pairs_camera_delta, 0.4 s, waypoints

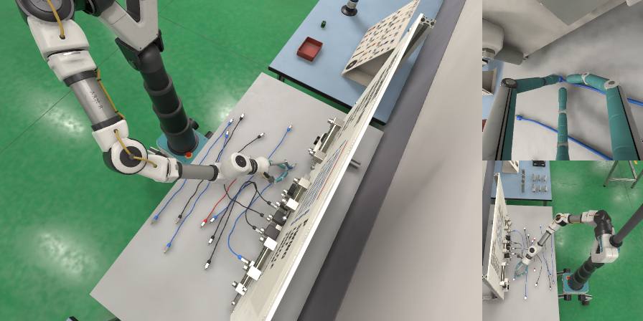R 195 37 1090, 75 6 66, -61 46 65, 16, tips 0 -14 199, 13 7 199, -13 8 199. Base. Camera 1038, 2 -39 -92

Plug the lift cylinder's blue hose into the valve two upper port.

position x=+6 y=+4 z=+12 rotation rx=+0.2 ry=+0.0 rz=-0.3 grip=-4 thumb thumb_x=+0 thumb_y=+4 thumb_z=+0 index index_x=-2 index_y=-1 index_z=+0 middle middle_x=+2 middle_y=-1 middle_z=+0
